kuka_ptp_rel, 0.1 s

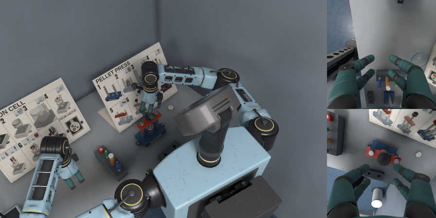R joints 85 18 -76 87 84 -102 123, 482 -25 213, 1 0 -100, 57 -82 0, 50, tips 18 -33 131, 19 33 130, -19 34 131, -19 -33 131. L joints 97 99 -89 130 -86 96 46, 331 380 202, 0 0 -100, 97 26 0, 30, tips 19 23 131, 19 -23 131, -19 -23 131, -19 23 131. Torso joints 753. Base. Camera -253 312 1165, 57 -31 -76, -48 -88 0

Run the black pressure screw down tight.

R: PTP_REL {A1 -0.01, A2 0.03, A3 0.02, A4 0.05, A5 0.00, A6 -0.01, A7 0.03}
R: GRIP(50.0)
L: GRIP(30.3)
